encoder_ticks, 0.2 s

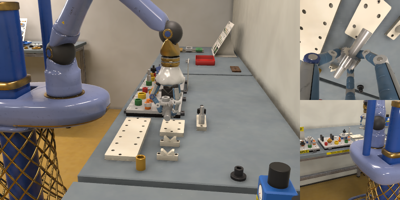R joints 35 31 18 101 -12 50 -11, 498 -168 94, 0 0 -100, 100 0 0, 34, tips 0 -30 146, 18 13 147, -19 13 147. Torso joints 531. Base. Camera 578 -1182 446, -14 94 -30, 99 14 -1
2445,2401,2255,3194,1909,2619,1918,34,0,-30,146,18,13,147,-19,13,147,531,0,0,2048

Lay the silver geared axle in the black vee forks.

2420,2380,2260,3224,1914,2611,1949,19,0,-2,133,-17,-10,119,15,-9,120,531,0,0,2048
